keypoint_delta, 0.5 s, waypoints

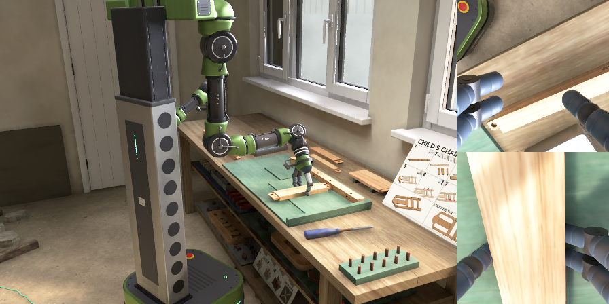R 290 751 1688, 0 100 1, -35 -1 94, 53, tips 0 -39 145, 12 31 146, -12 31 146. L -106 634 2252, -1 100 0, 18 0 98, 51, tips 0 34 145, 12 -34 147, -12 -33 146. Base. Camera 774, -1 32 95, 100 3 0

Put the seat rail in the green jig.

R507502502496499513506500486t500535490i500470490m500471490 L501500500500500504498500496t500501500i500500500m500500500 B500500500
